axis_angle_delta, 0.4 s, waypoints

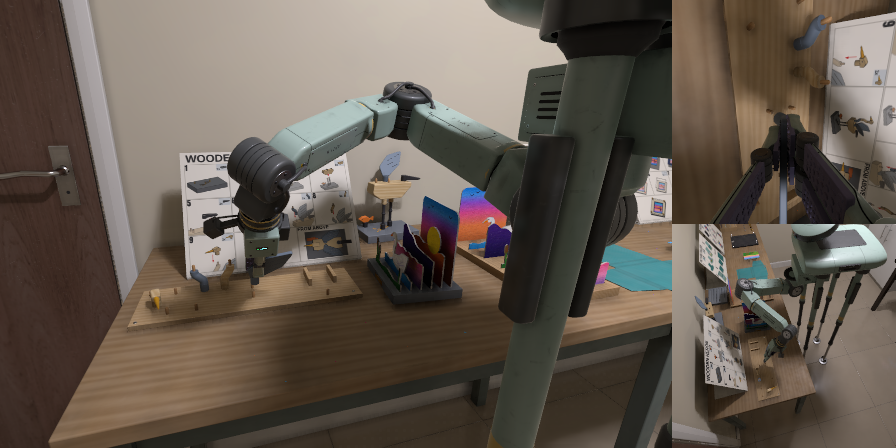R 467 420 84, 55 8 -83, 83 5 56, 5. Base. Camera -155 398 364, 93 -19 -31, -20 -98 1

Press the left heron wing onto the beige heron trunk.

position: 8.7 -10.6 5.7; rotation: -0.53 0.32 0.79 1.6; gripper: 0.0
base: 0.0 0.0 0.0
